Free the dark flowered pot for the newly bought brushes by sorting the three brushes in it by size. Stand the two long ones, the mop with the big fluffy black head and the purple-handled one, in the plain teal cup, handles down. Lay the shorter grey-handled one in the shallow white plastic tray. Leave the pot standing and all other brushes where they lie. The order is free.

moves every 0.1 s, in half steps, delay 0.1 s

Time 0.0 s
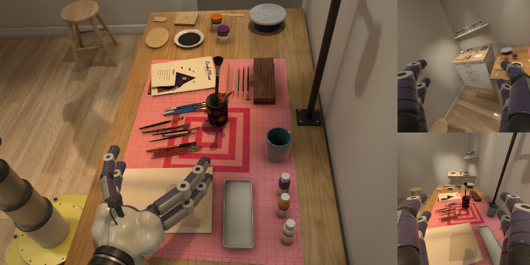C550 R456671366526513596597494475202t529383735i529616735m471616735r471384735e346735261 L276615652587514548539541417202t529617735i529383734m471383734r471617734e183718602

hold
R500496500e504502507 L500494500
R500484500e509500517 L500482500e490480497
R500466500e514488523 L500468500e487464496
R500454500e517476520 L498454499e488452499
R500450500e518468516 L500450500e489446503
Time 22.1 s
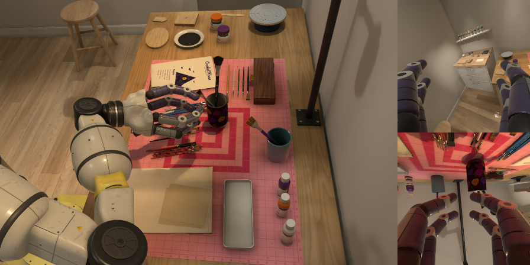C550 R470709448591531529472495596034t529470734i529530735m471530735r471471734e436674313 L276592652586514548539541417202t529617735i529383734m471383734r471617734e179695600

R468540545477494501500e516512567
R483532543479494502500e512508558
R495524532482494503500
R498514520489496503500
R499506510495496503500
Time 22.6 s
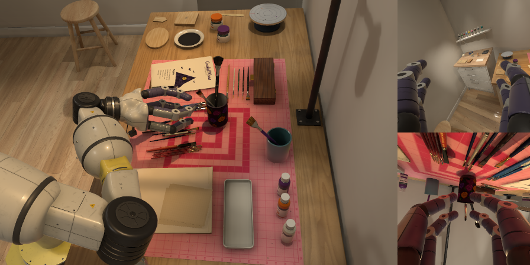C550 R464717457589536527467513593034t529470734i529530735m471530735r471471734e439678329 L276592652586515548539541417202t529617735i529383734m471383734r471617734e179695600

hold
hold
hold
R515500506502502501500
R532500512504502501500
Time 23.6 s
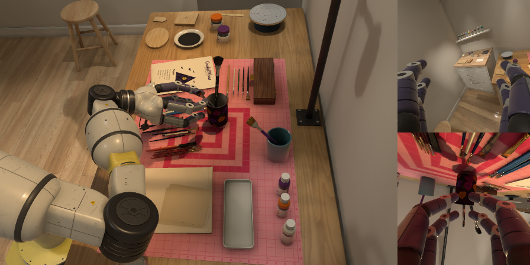C550 R475718463589538526467513593027t529474734i529527735m471526735r471473734e440676330 L276592652586514548539541417202t529617735i529383734m471383734r471617734e179695600

Rt500504499i500493498m500493498r500507498
R500500500t500502499i500497499m500497499r500502499
Rt500504499i500494498m500494498r500505498
Rt500502501i500498501m500498501r500502501
hold
Rt500502501i500499502m500499502r500501502
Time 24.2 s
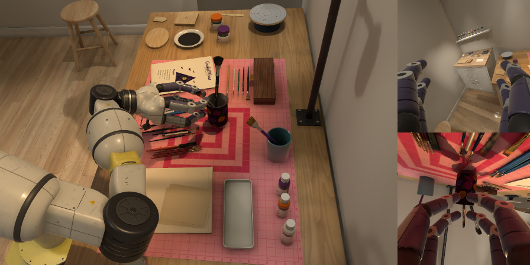C550 R476718464588538527466513593015t529479733i529520733m471519733r471479733e440675330 L276592652587514548539541417202t529617735i529383734m471383734r471617734e179695600

Rt500504501i500497501m500497501r500503501
Rt500505500i500496500m500495500r500504500
Rt500505500i500495500m500494500r500505500
Rt500506500i500495500m500494500r500505500
Rt500505500i500495500m500499500r500501500
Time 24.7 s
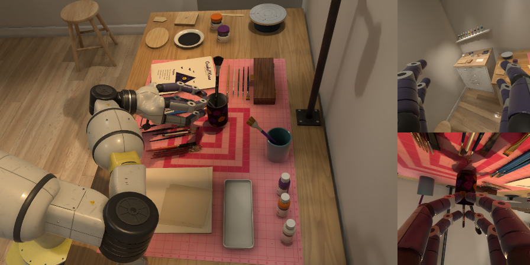C550 R476718464588538527466513593005t529485735i529516734m471515735r471483735e440675330 L276592652587514548539541417202t529617735i529383734m471383734r471617734e179695600

Rt500505500i500495500m500500499r500500499
Rt500501499i500497499m500494498r500505498
Rt500504497i500493496m500489496r500510496
Rt500507496i500488494m500484494r500515495
Rt500508496i500488494r500515494
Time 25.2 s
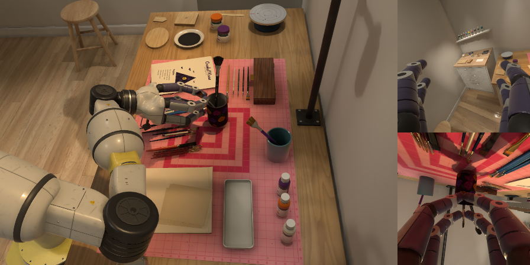C550 R476718464588538527466513593000t529489734i529511734m471513735r471484735e440675330 L276592652587514548539541417202t529617735i529383734m471383734r471617734e179695600

Ri500489495m500485494
R500498500
R498492499
R494484500
R488468499
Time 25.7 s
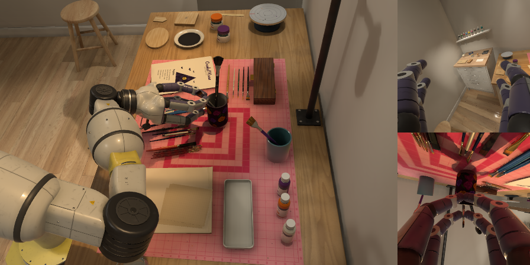C550 R476717464588538527466513593000t529490734i529510733m471513735r471485735e440675330 L276592652587514548539541417202t529617735i529383734m471383734r471617734e179695600

R482452497
R476436497e510480509
R473428498e514474517
R471418500e515472521
R471418498500502500500e513472525
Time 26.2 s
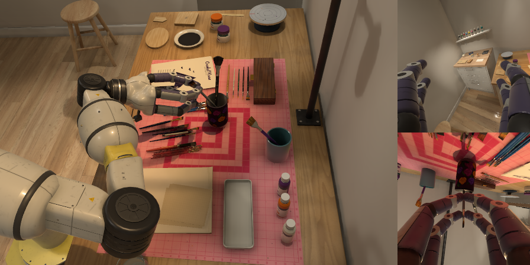C550 R471705463588538528465512593000t529490734i529510733m471513735r471485735e442670331 L276592652587514548539541417202t529617735i529383734m471383734r471617734e179695600

R476418497502504501500e513474525
R484428497505506504500e512478524
R496446493510510507500
R505462489517514513500
R514476488522516517500
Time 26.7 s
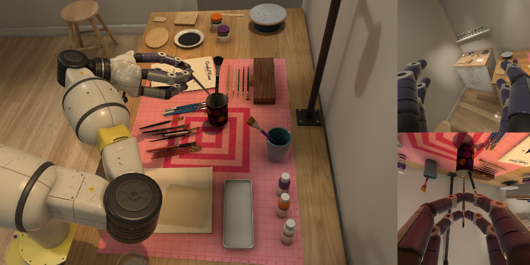C550 R465683461587541527468507595000t529490734i529510733m471513735r471485735e445663335 L276592652586514548539541417202t529617735i529383734m471383734r471617734e179695600

R519484487523518519500
R519490485523518519500
R519490485524518518500
R519488485526518518500
R519490485525518520500e496502484
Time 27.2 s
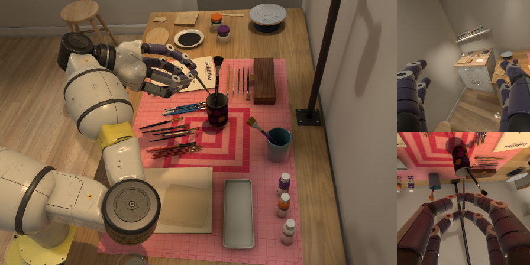C550 R469678457583551523485481597000t529490734i529510733m471513735r471485735e444666333 L276592652587514548539541417202t529617735i529383734m471383734r471617734e179695600

R519488485523516519500e495502482
R519488485524516518500e493510481
R520490483525518520500
R519490485523516519500
R519488485525516520500
